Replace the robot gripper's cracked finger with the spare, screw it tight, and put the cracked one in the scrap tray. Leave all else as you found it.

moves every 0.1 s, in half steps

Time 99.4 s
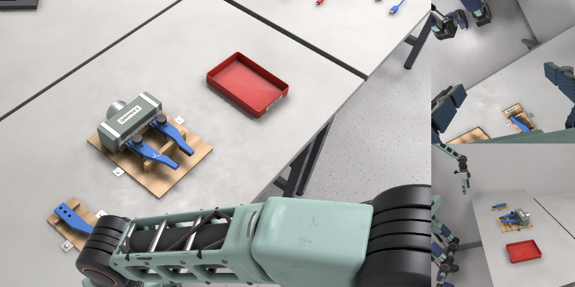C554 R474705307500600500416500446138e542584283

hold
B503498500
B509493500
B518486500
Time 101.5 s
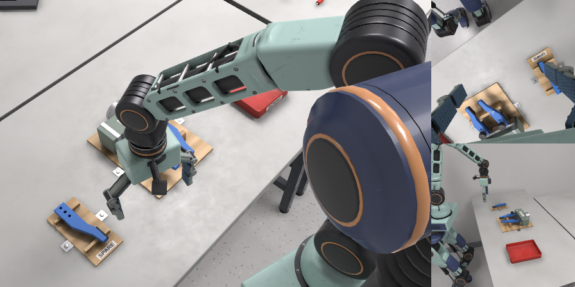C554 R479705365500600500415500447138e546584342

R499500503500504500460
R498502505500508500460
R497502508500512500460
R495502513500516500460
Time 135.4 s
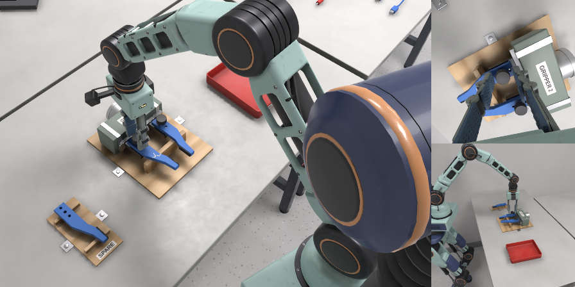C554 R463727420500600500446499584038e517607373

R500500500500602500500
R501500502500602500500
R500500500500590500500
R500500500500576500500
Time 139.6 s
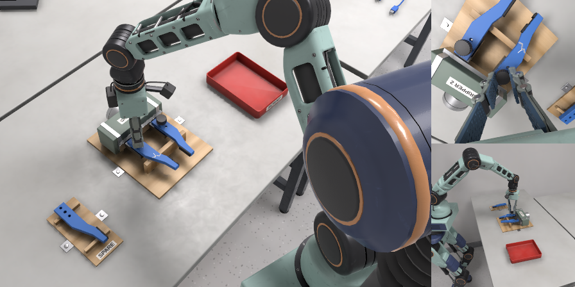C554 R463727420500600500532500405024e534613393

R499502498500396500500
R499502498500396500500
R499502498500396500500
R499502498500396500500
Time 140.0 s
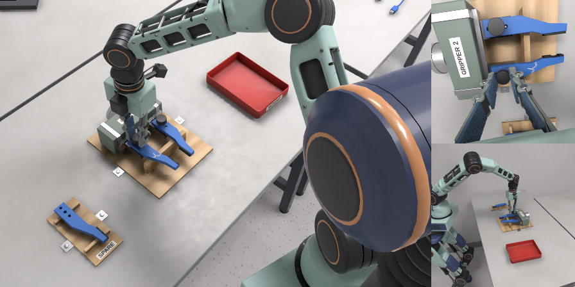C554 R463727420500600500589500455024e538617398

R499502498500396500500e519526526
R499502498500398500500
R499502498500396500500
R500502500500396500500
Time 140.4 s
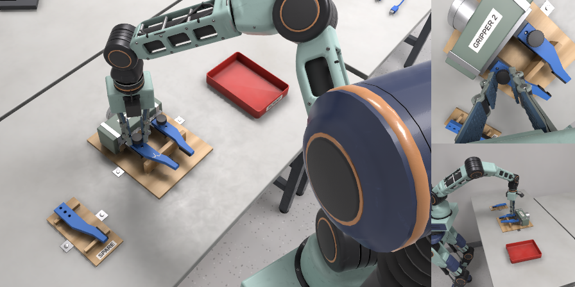C554 R463727420500600501595500532024e542622403

R500502500500404500500
R500502500500414500500e513524518
R500500500500434500500
R501496502500454500500
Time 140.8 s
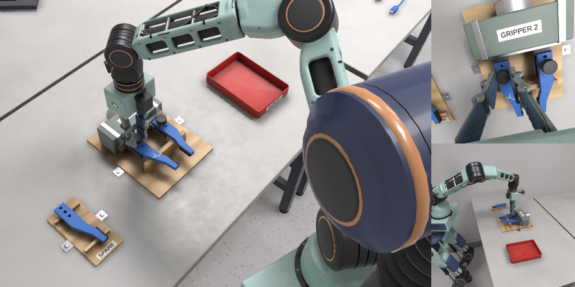C554 R463727420500600500558500582024e545627407

R501494502502472499500
hold
R501494502500498500500
hold
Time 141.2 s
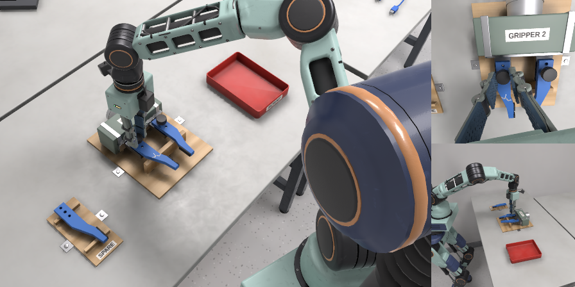C554 R463726420500600500546500589024e545627408

hold
R500500500502500499514
hold
R501500497500500500500
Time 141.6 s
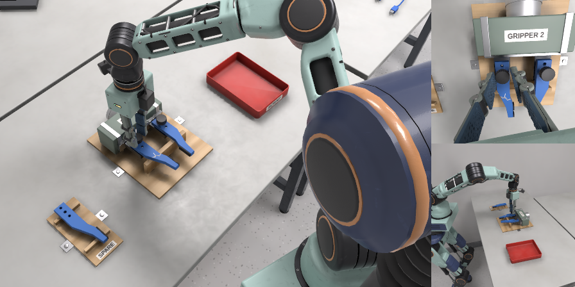C554 R463726420500600501546499589036e545627407

hold
R500502500500508500500
R498506501500520500500
R497506499500538500500
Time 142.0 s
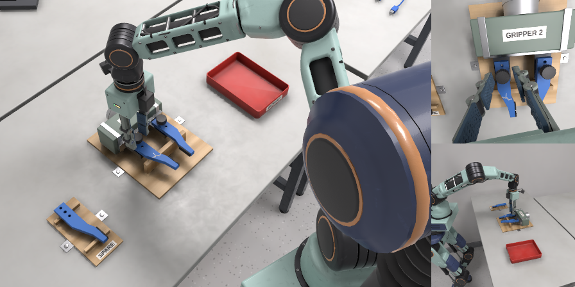C554 R463726420500600501552499585038e545626407

R499504498500558500500e495490494
R502500499500578500500
R500500500500592500500
R500500500500600500500
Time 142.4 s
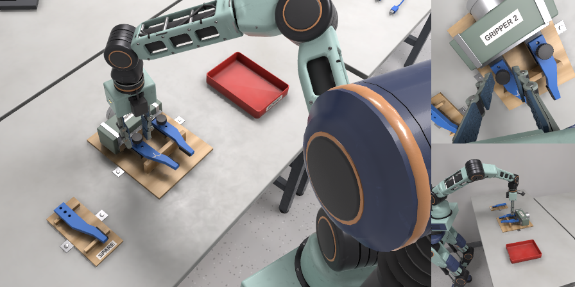C554 R463727420500600501589499545038e542623404

R500500500501604502500
R500498500501604502500
R500498500500602500500e486482480
R500500500498602501500
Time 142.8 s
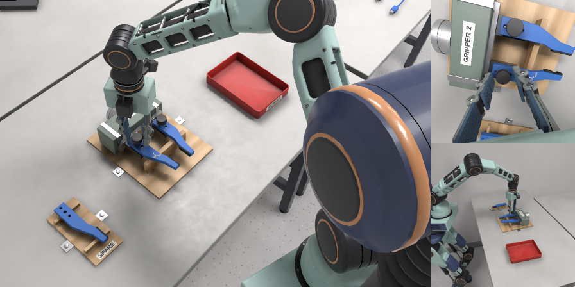C554 R463727420500600501595500469038e539618399

R501500502500602500500
R500498500500604500500
R499498498500604500500
R500500500500602500500
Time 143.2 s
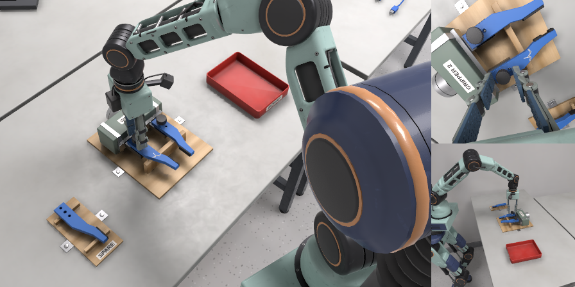C554 R463726420500600500545500411038e535613394

R500500500500602500500
R500498500500604500500e485488478
R500500500500604500500
R500500500500602500500
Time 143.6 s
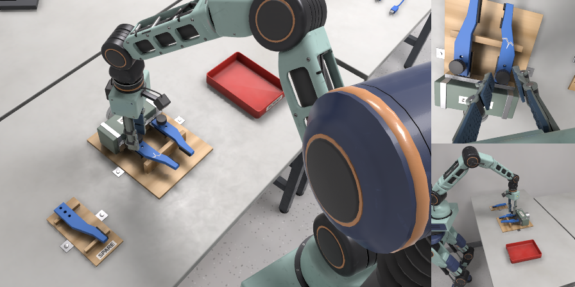C554 R463727420500600500469500405038e531610388

R500500500501602502500
R500500500501602502500
R502500499500604500500
R500500500500604500500
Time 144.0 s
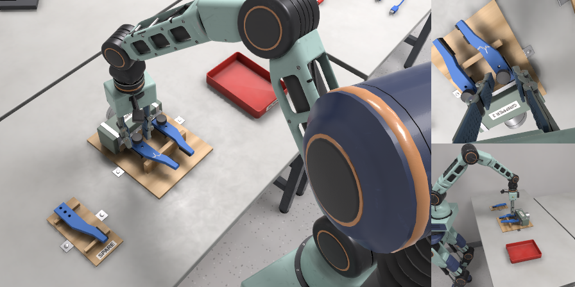C554 R463727420500600500411500454038e526608383

R498500501500604500500
R500498500500602500500
R500500500500602500500e485496483
R500500500500602500500
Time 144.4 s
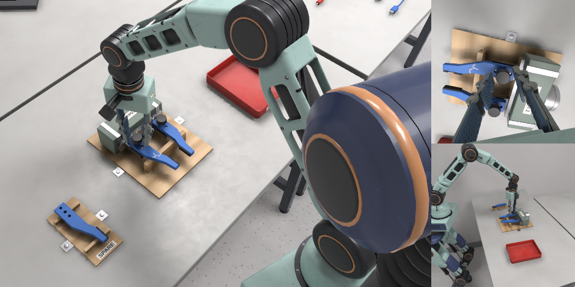C554 R463726420500600500405499531038e522607378

R500502500500602500500
R500500500501604502500
R500500500501604502500
R500500500500604500500
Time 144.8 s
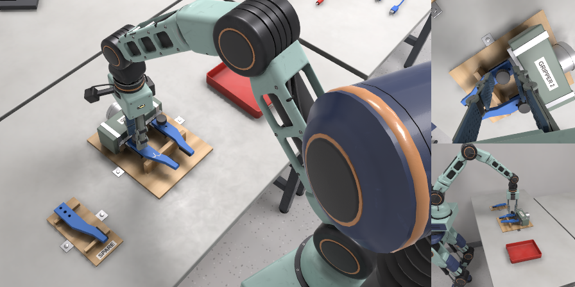C554 R463726420499600501454499589038e518606373

R500500500500602500500
R500500500500596500500
R502500499500584500500
R499500498500566500500
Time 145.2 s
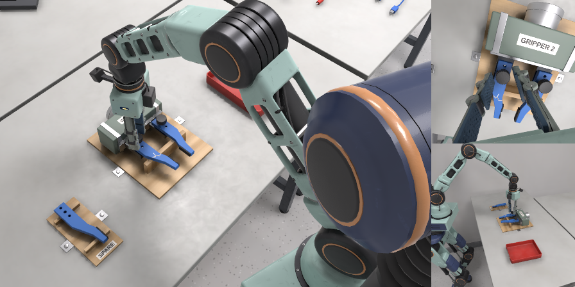C554 R463726420500600501524499597038e513607368

R499500498500546500500
R500500500500528500500
R500502500500512500500
hold
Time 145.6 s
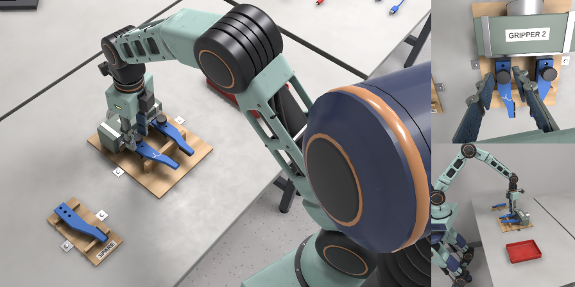C554 R463727420500600501547499588038e512607366

R500500500
hold
R500500500500500500477
R500500500
hold
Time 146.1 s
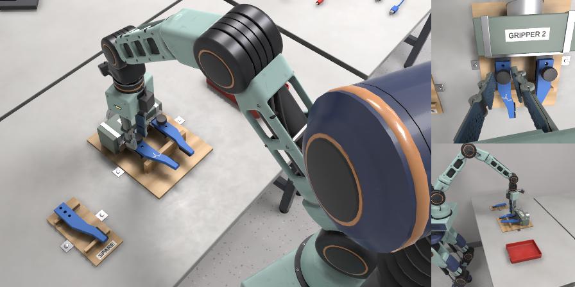C554 R463727420500600501547499588026e512607366

hold
hold
hold
R500500500500492500500
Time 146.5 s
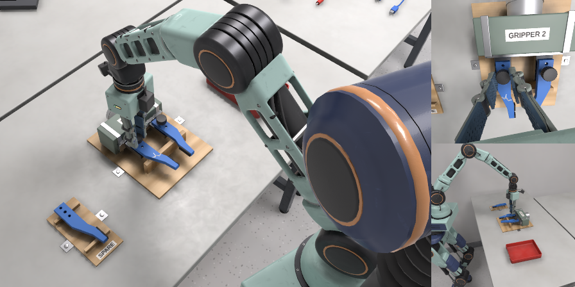C554 R463727420500600501546499589024e512607366

R500500500500480500500
R500500500500462500500e513498514
R500500500500442500500
R500500500500422500500
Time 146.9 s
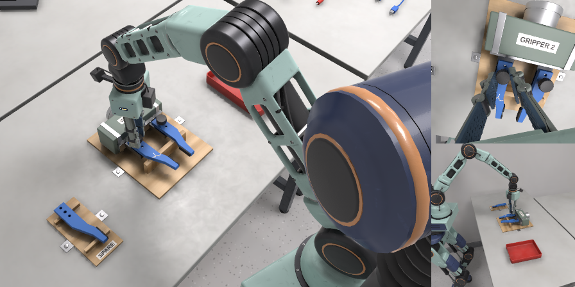C554 R463727420500600501513499599024e514607368

R500500500500408500500
R500500500500400500500
R500500500500398500500
R500500500500396500500
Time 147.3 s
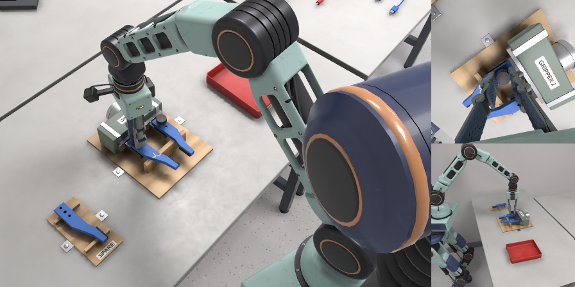C554 R463727420499600501441499581024e518606373

R500500500500398500500
R500500500500396500500
R500500500499398498500e523504529
R501500502499398498500
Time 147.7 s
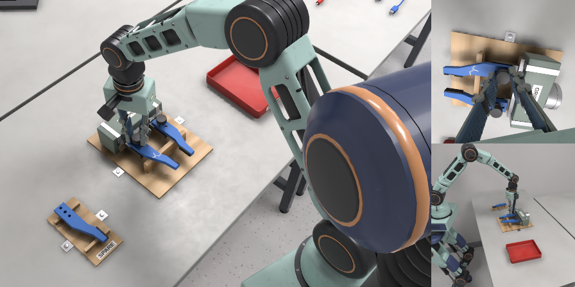C554 R463727420500600501401500516024e522607378

R501500502500396500500
R500500500500396500500
R500500500500398500500
R500500500500396500500
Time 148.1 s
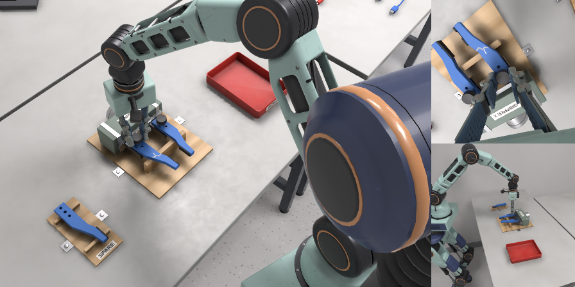C554 R463727420500600500419500441024e527608383

R500500500500398500500
R500500500499398498500
R500500500499398498500e523516529
R500500500500398500500
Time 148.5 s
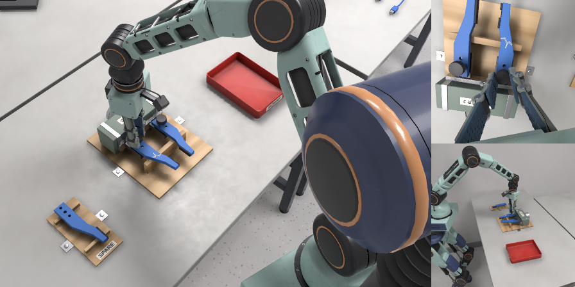C554 R463726420500600500484500401024e531610389

R500500500500396500500
R500500500500398500500
R500502500500398500500
R502500499500398500500
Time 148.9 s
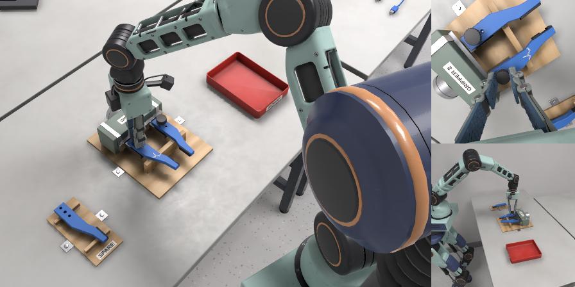C554 R463727420500600500558500418024e535614394

R502500499500396500500e523520529
R500500500500396500500
R500500500500396500500
R500500500502396499500
